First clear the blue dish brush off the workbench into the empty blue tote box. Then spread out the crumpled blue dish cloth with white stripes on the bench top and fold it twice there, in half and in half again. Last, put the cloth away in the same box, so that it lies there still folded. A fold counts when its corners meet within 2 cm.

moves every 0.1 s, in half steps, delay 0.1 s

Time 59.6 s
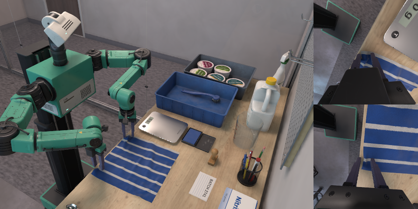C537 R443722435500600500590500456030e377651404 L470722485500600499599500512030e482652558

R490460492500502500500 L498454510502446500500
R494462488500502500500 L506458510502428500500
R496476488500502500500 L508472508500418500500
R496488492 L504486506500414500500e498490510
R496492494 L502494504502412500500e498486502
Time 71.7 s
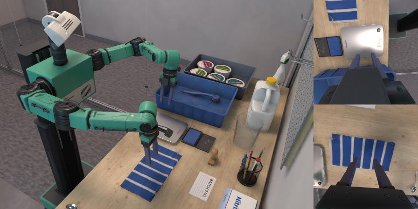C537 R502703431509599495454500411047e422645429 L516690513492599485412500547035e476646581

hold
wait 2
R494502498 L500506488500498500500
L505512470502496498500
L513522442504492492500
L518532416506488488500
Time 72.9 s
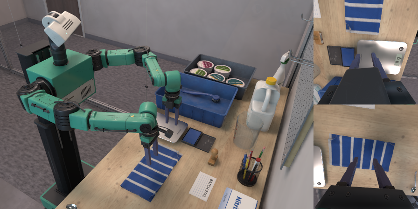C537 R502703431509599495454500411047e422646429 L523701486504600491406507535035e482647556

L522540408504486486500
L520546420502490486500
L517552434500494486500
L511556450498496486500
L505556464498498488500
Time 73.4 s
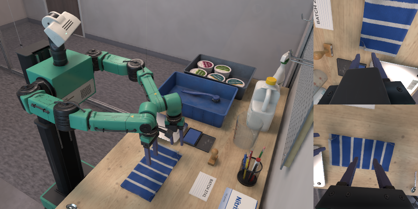C537 R502703431509599495454500411047e422646429 L530714461516599496405517525035e476652527

L504546482498500492500
L504530496498502494500
L510514502498500492500
L516504504498500490500
L516498502496500490500
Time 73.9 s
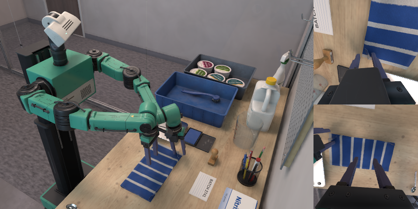C537 R502703431509599495454500411047e422646430 L534722457523597495406523524035e472658519

L514498502496500490500
L516500504498500488500
L516500504498500488500
L512500504498500490500
L506502504498500492500
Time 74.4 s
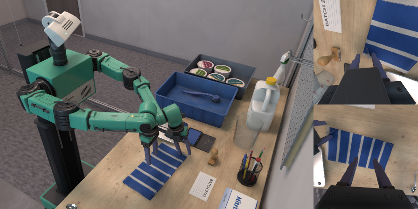C537 R502703431509599495454500411047e422646430 L540722457532595492409533524035e472659519

R494502500 L500504504
hold
L492484506
L490464512
L481454538500506508500e533466557
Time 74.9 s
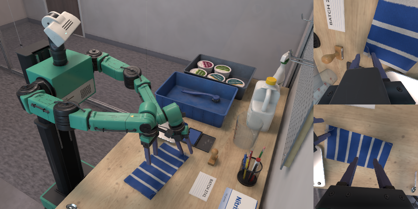C537 R502703431509599495454500411047e422646430 L541719457534594492409535524035e473659520

L467454569500512516500e540460587
L460456589500514522500
L458460595503514526500
L458462595505516526500
L456462593505516526500
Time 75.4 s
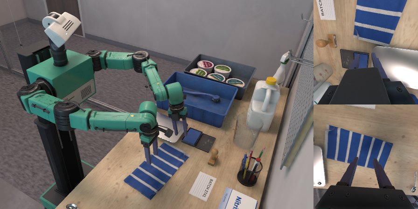C537 R502703431509599495454500411047e422646430 L534708477518598489408520534035e482650544

L456460593503516526500
L458462591503516526500
L468472571502512520500
L479484542502506514500
L486492518502504508500
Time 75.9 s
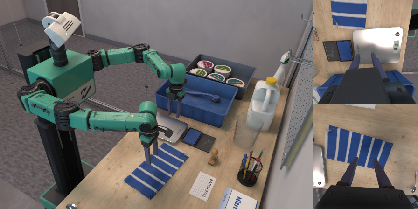C537 R502703431509599495454500411047e422646430 L525699499498599490411503545035e481647564

L492498504
hold
hold
hold
hold
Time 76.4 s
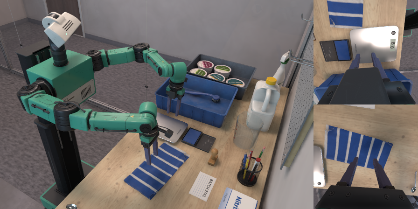C537 R502703431509599495454500411047e422646430 L525698500495599491411500547035e481647565

hold
L494500500
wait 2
R496504506502502496497 L500504488500498498500
R498510514504502490500e494498494 L507508472498494494500
R503518524506504478500 L517514442498490490500
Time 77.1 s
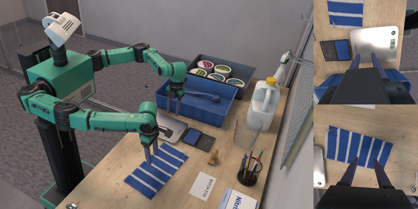C537 R502703431510599495453501412047e422646429 L525698500496599490411500546035e481647565

R509522536509504468490 L524520415496486486497
R511524542513506464500 L530524403494484482500e502506418
R511522542513506462494 L532522401492482480500
R511522544513506462500 L532522403492482480500
R511522546513506464496 L528526409492484480500
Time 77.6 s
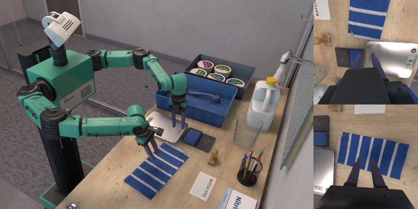C537 R505708439534594501452518414028e412647419 L531703481507599487407511536032e482648547

R511528542511504470500 L522536424494488482500
R511534536507504476496 L515548442496494486500
R511538530506504480500 L509556458496498490500
R509538528506504484500 L505556470498498492500
R504532518 L502546484
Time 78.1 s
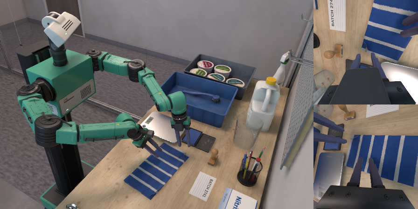C537 R509716450559580506456539419020e409652416 L538712460521596484406524525032e477654527

R498524506 L496534494498500496500
R494516500 L492522502
R494510500 L492512504
L494506504500500498500
hold
